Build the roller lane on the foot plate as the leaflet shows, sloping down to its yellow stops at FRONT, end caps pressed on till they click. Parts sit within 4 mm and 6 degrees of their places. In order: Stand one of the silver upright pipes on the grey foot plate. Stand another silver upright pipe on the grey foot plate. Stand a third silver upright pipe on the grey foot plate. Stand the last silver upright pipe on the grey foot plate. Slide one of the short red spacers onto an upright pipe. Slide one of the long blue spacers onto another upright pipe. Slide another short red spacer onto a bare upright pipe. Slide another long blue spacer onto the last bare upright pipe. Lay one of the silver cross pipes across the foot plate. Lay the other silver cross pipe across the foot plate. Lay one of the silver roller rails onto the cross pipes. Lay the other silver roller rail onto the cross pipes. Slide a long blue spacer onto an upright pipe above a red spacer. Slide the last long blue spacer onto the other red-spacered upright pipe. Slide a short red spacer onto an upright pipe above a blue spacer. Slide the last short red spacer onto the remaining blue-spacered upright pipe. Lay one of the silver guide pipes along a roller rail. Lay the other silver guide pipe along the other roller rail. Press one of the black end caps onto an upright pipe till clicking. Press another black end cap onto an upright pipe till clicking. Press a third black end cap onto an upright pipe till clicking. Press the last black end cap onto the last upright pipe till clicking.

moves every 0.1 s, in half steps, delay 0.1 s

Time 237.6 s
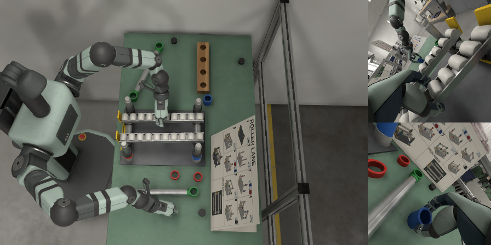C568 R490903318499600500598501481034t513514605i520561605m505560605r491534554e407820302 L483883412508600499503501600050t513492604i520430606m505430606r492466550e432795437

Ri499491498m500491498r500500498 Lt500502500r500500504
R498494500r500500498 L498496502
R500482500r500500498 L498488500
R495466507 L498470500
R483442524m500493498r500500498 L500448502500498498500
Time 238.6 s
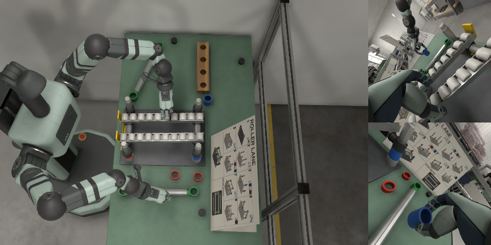C568 R480881331500600500598500481033t513515605i520561605m505560605r491535549e397805307 L492865418507600500488501599057t513495604i520426606m506426606r492466555e430792446

R452428570 L583462551500464502500
R448430571r500501499e474462531 L582466549500464502500
R448430569500500500500 L582472549500462502500
R446430571 L585486550500462502500
R444432573 L585504552498464500500
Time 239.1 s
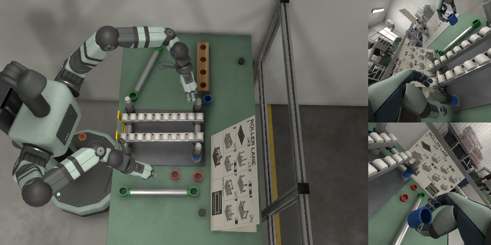C568 R467861350500600500598500481033t513515605i520561605m505560605r491536547e388793317 L515857432504600502454500589057t513495604i520426606m505426606r492466555e439799457

R443436577 L579528551498464500500
R443440581e485478540 L565556543498464502500
R445454577e494486537 L550578530500464502500
R449480564e494486535 L534590518500464500500
R459502547e497490529 L519592510500466500500
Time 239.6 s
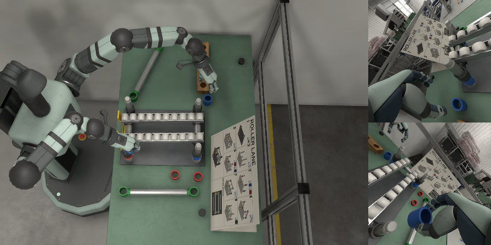C568 R452847371500600499598500481033t513515605i520561605m505560605r491536547e383787328 L534870444500600501427500569057t513495604i520426606m505426606r492466555e449811459

R475518527 L508586503498470500500
R489522509 L502574502500478500500
L500554500500488500500
R498502500 L498532498500494498500
hold
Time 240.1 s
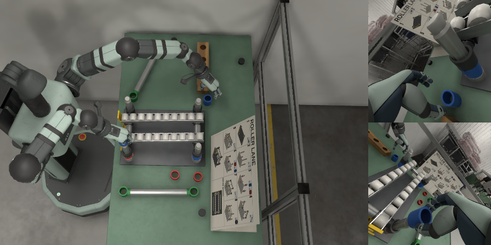C568 R448850376500600500598500481033t513515605i520561605m505560605r491536547e383786330 L536890445500600500415500552057t513495604i520426606m505426606r492466555e452815454

hold
hold
L498498498
hold
hold
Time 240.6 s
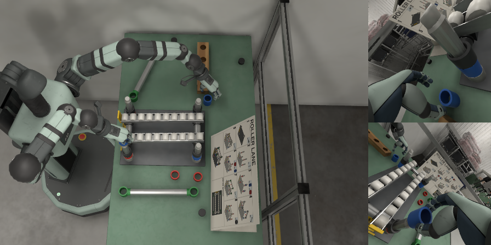C568 R448850377500600500598500481033t513515605i520561605m505560605r491536547e383786330 L536891445500600500414500552057t513495604i520426606m505426606r492466555e452815454

R496500496 L498498496
R495500495
R498500496
hold
hold
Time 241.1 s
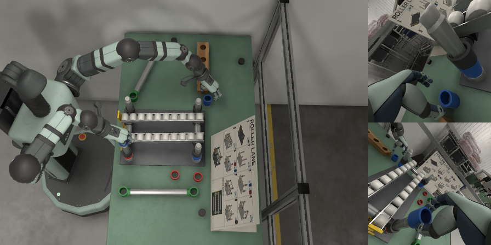C568 R448850376500600500598500481033t513515604i520561605m505560605r491536547e383786329 L536891444500600500414500552057t513495604i520426606m505426606r492466555e452815454

R496502498
R494504497
R494506497498500500500
R494510497
R496514498
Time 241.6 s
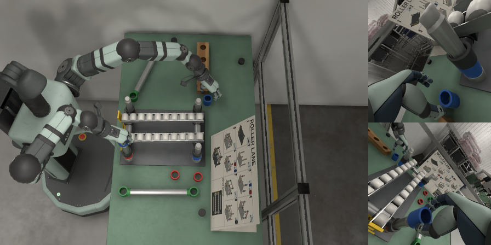C568 R447852376500600499598500481033t513515604i520561605m505560605r491536547e384786329 L536891444500600500414500552057t513495604i520426606m505426606r492466555e452815454

R496514498
R496516498t500515497i500493499m500492497
R496518496
R498520498
R498524498
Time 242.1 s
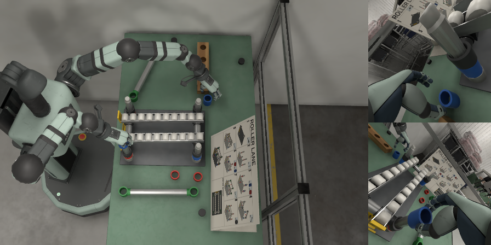C568 R447857376500600499598500481033t513515604i521561605m506560605r491536547e386787329 L536891444500600500414500552057t513495604i520426606m505426606r492466555e452815454

R498532498
R496540500
R496548500
R498554498
R498552498
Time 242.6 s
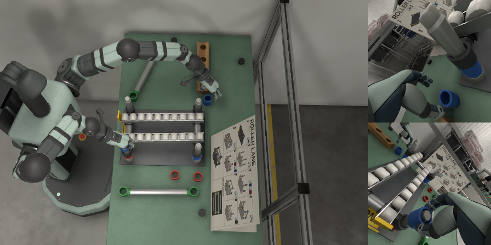C568 R447869376499600498598500481033t513515604i521561605m506560605r491536547e392789331 L536891444500600500414500552057t513495604i520426606m505426606r492466555e452815454

R496544500e533516504
R496534500
R498526500
R498516498t502515497
R496510498
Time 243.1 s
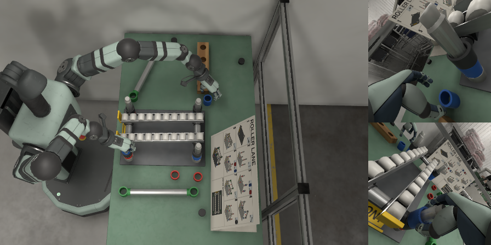C568 R447878376499600499598500481033t513515604i521561605m506560605r491536547e397792333 L536891444500600500414500552057t513495604i520426606m505426606r492466555e452815454

hold
hold
hold
hold
hold
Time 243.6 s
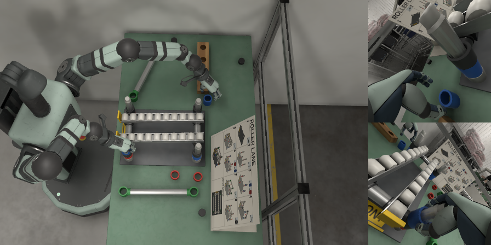C568 R447878376500600499598500481033t514515604i521561605m506560605r491536547e398792333 L536891444500600500414500552057t513495604i520426606m505426606r492466555e452815454

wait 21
Ri498492498m499493498
hold
hold
hold
hold
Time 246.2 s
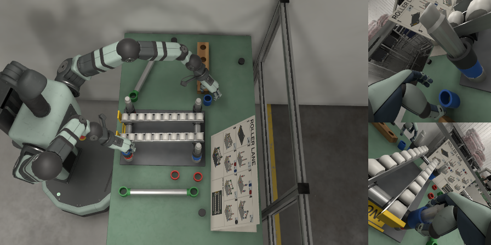C568 R447879376499600499598500481033t514515604i519561605m505560605r491536547e398792333 L536891444500600500414500552057t513495604i520426606m505426606r492466555e452815454

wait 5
L496502498
L496510498
L496524498
L496534498500500502500
L496538498
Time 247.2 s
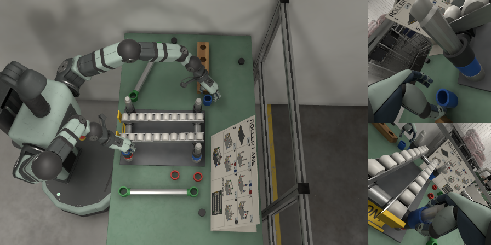C568 R447879376500600499598500481033t514515604i519561605m505560605r491536547e398792333 L536896444500600500414500552057t513495604i520426606m505426606r492466555e454817453

L498534500
L496526498
L496514498
L496506498
hold
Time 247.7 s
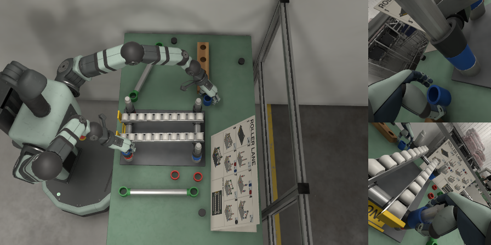C568 R447879376499600499598500481033t514515604i519561605m505560605r491536547e398792333 L536903444499600500414500552057t513495604i520426606m505426606r492466555e455820453

Rt500515497
hold
hold
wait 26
Rt499515497
hold
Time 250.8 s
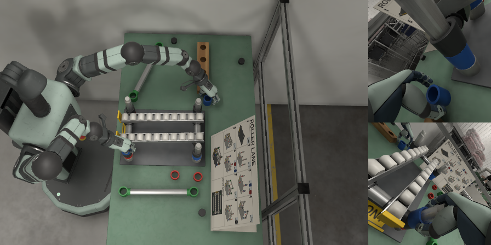C568 R447879376500600499598500481033t513515604i519561605m505560605r491536547e398792333 L536903444499600500414500552057t513495604i520426606m505426606r492466555e455820453

hold
hold
hold
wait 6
Rt501511498i500494499m501495499 Lt500498500m500502500
Rt500504500i500498500m500498500 Lt500494500i500504500m500505500
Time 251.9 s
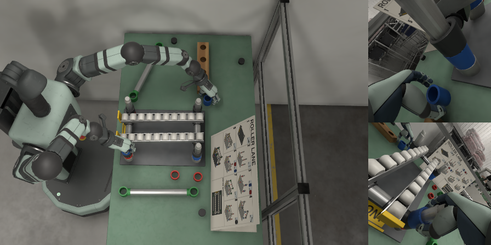C568 R447879376500600499598500481033t512515604i520560605m505560605r491536547e398792333 L536903444499600500414500552056t513495604i520426606m505426606r492466555e455820453

Rt500499500i500501500m500501500 Lt500491500i500507500m500509500
Lt500489500i500510500m500511500
Ri500501500m500501500 Lt500489500i500511500m500511500
Rt500499500i500501500m500501500 Lt500490500i500511500m500511500
Rt500497500i500503500m500503500 Lt500502500i500511500m500501500
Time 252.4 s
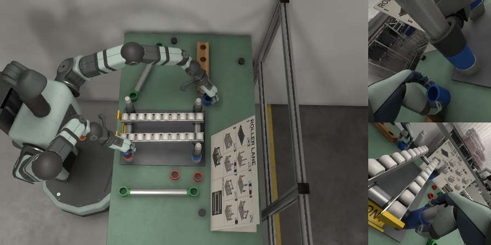C568 R447879376500600499598500481037t512513604i520562605m505562606r491536547e398792333 L536903444500600500414500552034t513485605i520438606m506438606r492466555e455820453

Rt500493500i500507500m500509500r500499502 Lt500498499i499502499m500503498
Rt501492500i500509500m500511500r500498505 Lt501490498i499502499m500504498r500500499
Rt501495500m500508500r500498506 Lt502483497i499502499m500506498r500500497
Rt501499500i500504500r500499505 Lt501487498m500505499
Rr500500504 Li499505499m500506498
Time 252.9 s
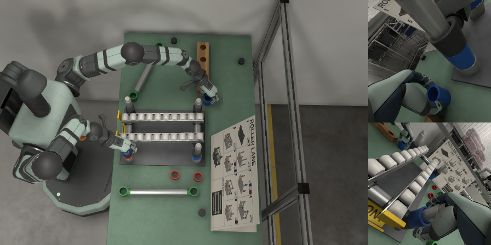C568 R447879376499600499598500481054t512505605i520571605m505572606r491534552e398792333 L536903444499600500414500552033t513485604i520439606m506439605r492466554e455820453

R498498498 L498496498m499507498r500500498
R498486498 L498486498r500500498
R498470498 L498470496t500488498r500500498
R498444496 L496442496m500507498r500500498
R499422494500496500500 L496418496t500487498i500506499r500500498
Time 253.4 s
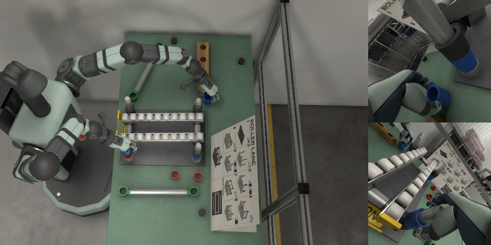C568 R447872376499600499598500481053t513506605i520572605m505572606r491534555e394790331 L536896444499600500414500552033t513485604i520439606m505439605r492466550e454817453

R508408485500484500500 L496402496r500499498
R519408472500472500500 L494394497r500499498
R539426453502466500500 L493392495m500508498
R555448441502462500500e500530430 L489394491t501486498r500499499
R566470432500462500500e515538436 L484394486r500499499
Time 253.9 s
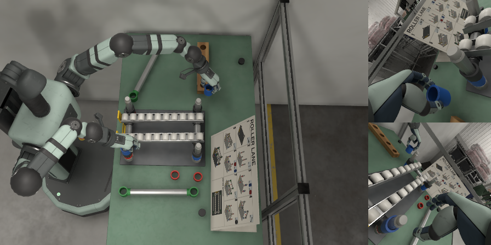C568 R455851367500600500600500506053t513506605i520572605m505572606r491534555e385792316 L534869443500600500414500552033t512485605i520439606m505439605r492465548e446806455

R572484429500462500500 L476394481t501485497
R570492427500462498500 L463400474i499506499r500499499
R566498428500462498500 L450412466
R562506432500466498500 L434438455i499507499
R555514439500470498500 L425466446
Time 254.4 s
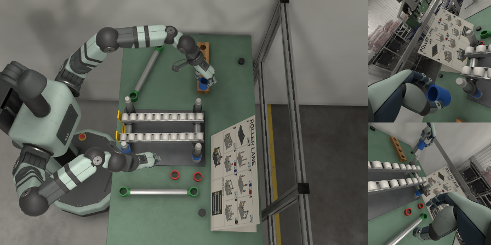C568 R475850348500600500592500539053t513506605i520572605m505572606r491534555e391801306 L524845435500600500414500552033t513484605i520439606m505438606r492464547e433794451

R537520457500480500500 L425492446
R518520478500490500500 L432506452
R505512493 L452514467
L472518485
L490512497
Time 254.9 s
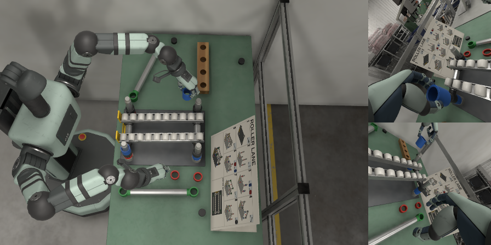C568 R480854341500600500588500548053t513506605i520572605m505572606r491534555e394805305 L509846424500600500414500552033t513484605i520439606m505439606r492464547e420787443

L498504500
hold
hold
hold
hold
R496498502
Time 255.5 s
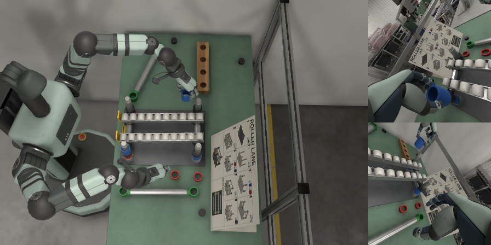C568 R481854342500600500588500548053t513506605i520572605m505572606r491534555e394805305 L509847424500600500414500552033t513484605i520439606m505439606r492464547e420787442

R496496504 L498498502
hold
hold
hold
R498500500 B500500503
B500500514
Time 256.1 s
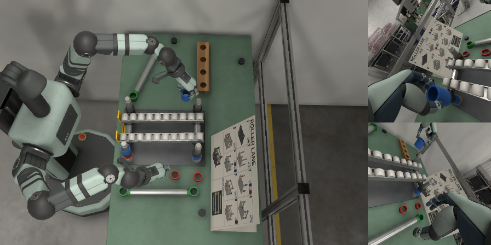C568 R480853342500600500588500548053t513506605i520572605m505572606r491534555e395804305 L509847424500600500414500552033t513484605i520439606m505439606r492464547e420787442

B500499528
B499499542
B499499554
B499499563
B500499570
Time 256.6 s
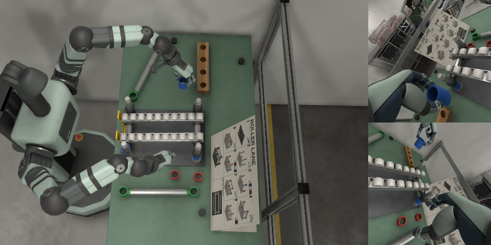C568 R488854360500600500580500560053t513506605i520572605m505572606r491534555e410804312 L504847445500600500408500539033t513484605i520439606m505439606r492464547e412787451

B500499573
B499499572
B499499568
B499499561
L496498498 B499499552
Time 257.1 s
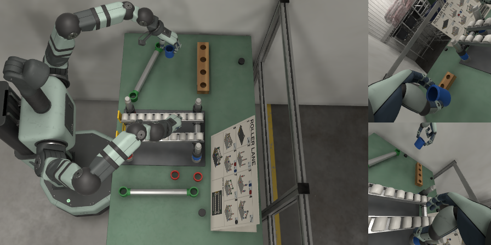C568 R494854396500600500561500579053t513506605i520572605m505572606r491534555e432804328 L488847482500600500401500513033t513484605i520439606m505439606r492464547e397787463

B500499540
B500499526
B500500512
hold
hold
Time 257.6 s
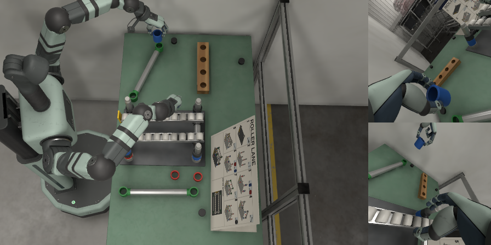C568 R494854410500600500552500585053t513506605i520572605m505572606r491534555e438804335 L478847495500600500400500502033t513484605i520439606m505439606r492464547e392787466

hold
hold
hold
R499502488500502500500t500498500i500502500m500501500 L505498487
R499508472500506500500 L515498472
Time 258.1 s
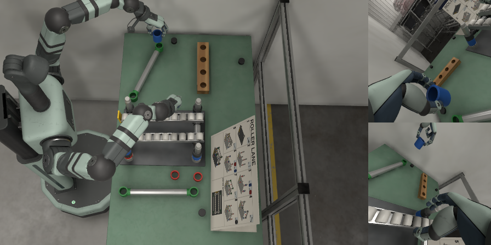C568 R494854409500600500553500585054t513506605i520572605m505572606r491534555e438805334 L479847494500600500400500502033t513484605i520439606m505439606r492464547e392787466

R501516443500514500500 L528496448
R504522417500522500500 L538496429
R506528399500526500500 L540496409
R505532393500530500500 L538496397
R503536393500532500500m500501500 L531496392
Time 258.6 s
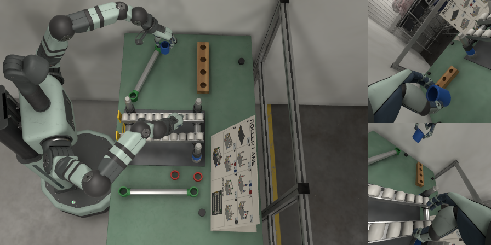C568 R496861387500600500569500572056t513505605i520574605m505573606r491534555e433809318 L489846474499600500400499502033t513484605i520439606m505439606r492464547e397789456

R502538395500532498500e476538436 L521494391
R500546401498532498500e479544440 L501494389
R499558409498532500500 L481494391e473492459
R499572424500532500500 L456494401e453480475
R499580442500530500500 L439496415e443476491
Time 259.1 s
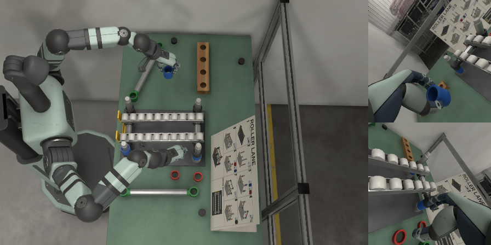C568 R497876361500600500587500548057t513505605i520574605m505574606r491534555e427821302 L488845444500600500400500502033t513484605i520439606m505439606r492464547e391787444

R498566466498522500500 L443498440e454476540
R498544486498512500500 L454498467e474480568
R500534498498510500500 L460498483e483488556
R500532496500510500500 L462500484e487494542
R499532492500508498500 L457500479e488496538
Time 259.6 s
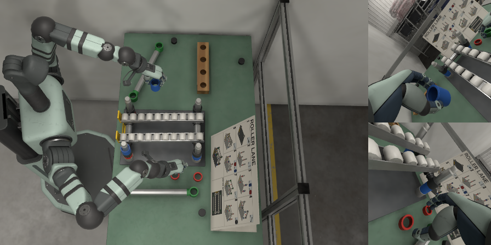C568 R498889356500600500594500535057t513505605i520574605m505574606r491534555e427826300 L476845433500600499400500502033t513484605i520439606m505439606r492464547e382783456

R497532494500506498500 L434504472e484496550
R498530500500504500500 L408508469e478498565
R498518502 L397512478e478500565
R496504504500502500500 L402514486e480504555
R498498502 L428518490e495506539
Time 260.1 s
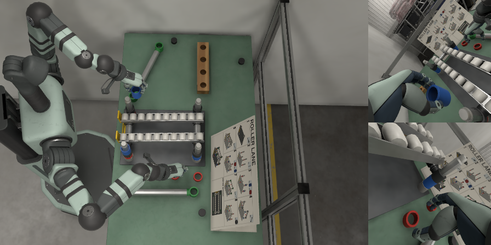C568 R498896355500600500595500532057t513505605i520574605m505574606r491534555e428829299 L453848426500600500400500503033t513484605i520439606m505439606r492464547e376782472

L459518493e511506525
L481512496e514504512
hold
hold
hold
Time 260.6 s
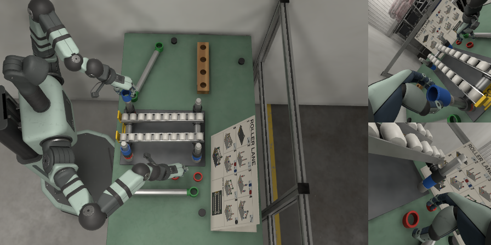C568 R498896355500600500595500532057t513505605i520574605m505574606r491534555e429829299 L448851425500600500400500502033t513484605i520439606m505439606r492464547e377783475

hold
L498500500
R498498502
R498498504
hold
